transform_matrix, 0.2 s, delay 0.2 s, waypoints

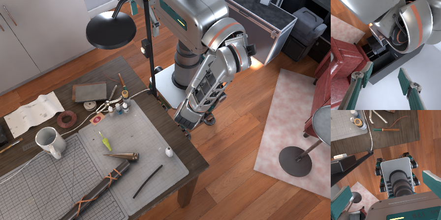R 336 67 342, 0 0 -100, 0 -100 0, 144. L 121 413 374, -73 -35 -58, -19 -71 67, 58. Camera 744 804 1107, -27 -41 -87, -81 58 -2
right matrix: 1.000 -0.002 0.001 0.336 -0.002 -1.000 0.002 0.067 0.001 -0.002 -1.000 0.342; gripper: 0.144
left matrix: 0.653 -0.189 -0.733 0.121 -0.605 -0.713 -0.354 0.413 -0.456 0.675 -0.580 0.374; gripper: 0.058

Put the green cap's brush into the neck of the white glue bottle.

right matrix: 1.000 -0.002 0.001 0.336 -0.002 -1.000 0.001 0.067 0.001 -0.001 -1.000 0.342
left matrix: 0.483 0.595 -0.642 0.201 0.130 -0.774 -0.620 0.319 -0.866 0.216 -0.451 0.367
